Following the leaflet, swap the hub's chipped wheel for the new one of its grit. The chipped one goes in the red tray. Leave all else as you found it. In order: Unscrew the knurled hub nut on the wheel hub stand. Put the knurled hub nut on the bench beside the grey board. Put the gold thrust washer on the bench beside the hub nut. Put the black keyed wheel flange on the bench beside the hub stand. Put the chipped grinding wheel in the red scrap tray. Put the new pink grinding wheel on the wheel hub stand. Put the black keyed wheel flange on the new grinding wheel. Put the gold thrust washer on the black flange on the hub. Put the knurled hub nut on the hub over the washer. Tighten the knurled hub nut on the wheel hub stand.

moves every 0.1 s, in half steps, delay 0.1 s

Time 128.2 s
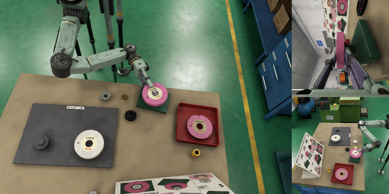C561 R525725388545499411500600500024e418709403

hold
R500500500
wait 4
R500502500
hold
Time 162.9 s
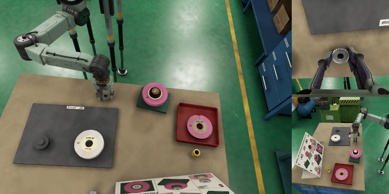C561 R469736380500600500401500513044e386688412

R499456498500494500500e506472504
R499444498500492500500
R502436499500490500500
R506436500500490500500
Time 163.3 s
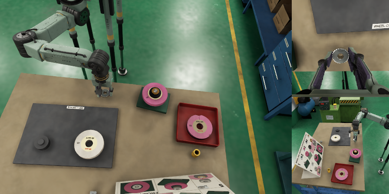C561 R469728380500600500400500509044e386684412

R513438499500490500500
R519444499500488500500e528470500
R527450498500484500500
R534458500500480500500
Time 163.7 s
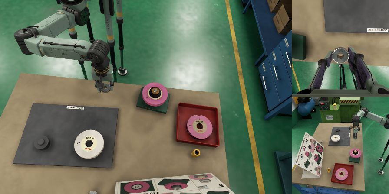C561 R472714379500600500400500499044e392677412

R544468498498476501500
R552478497498474501500
R561484496500472500500e560490489
R565488496500472500500e563492491
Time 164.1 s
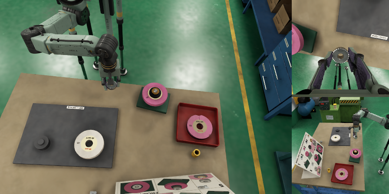C561 R482708379500600500402500481044e404675410

R569492497500472500500e567498491
R574494497500470500500e572500493
R571496496497472499500e569498497
R569496497497472499500e566500500
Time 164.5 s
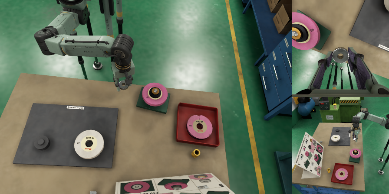C561 R496706378499600501408500461044e419675408

R566496498499474498500e565500502
R564496499499476498500e564498505
R559496498497478499500
R555496498498478501500
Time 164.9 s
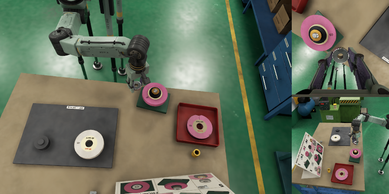C561 R510706377500600500417500445044e433675409

R551498497500480500500
R546500497500482500500
R544498498499482498500
R542496499499484498500
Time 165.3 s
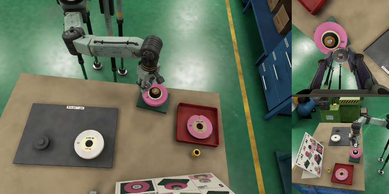C561 R521705377499600501425500433044e445676412

R538496498499486498500
R532500498498488501500
R523504498498490501500
R517508500500492500500
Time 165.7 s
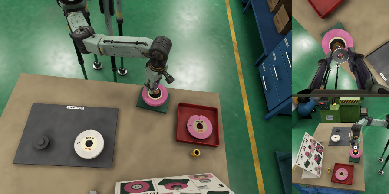C561 R528705376499600500432500426044e453676415

R510512498499496498500
R508512499
R504510500e497498499
R503510501
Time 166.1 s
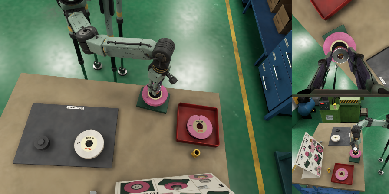C561 R530708376500600500434500424044e454677414

R501506502
R500504500
hold
hold
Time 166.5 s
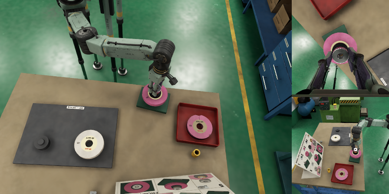C561 R531709376500600500435500424044e454677414

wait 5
R499500503
R499502503
R501504502
R501504502
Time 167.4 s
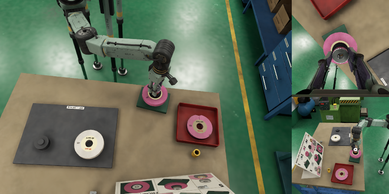C561 R530710377500600500434500424044e453677414

hold
hold
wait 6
R500500500
R498502501
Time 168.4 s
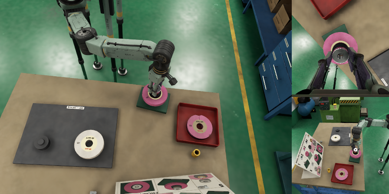C561 R531710377500600500434500424044e453678414

R498504501
R498504501
hold
hold
R498504501501516502500
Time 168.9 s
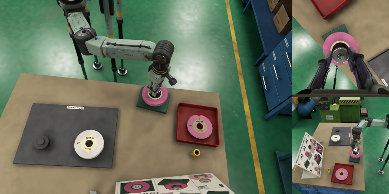C561 R530711377500600500434500424044e452678413

R498504501501530502500
R498504501501538502500
R498504501501540502500
R498504501500540500500
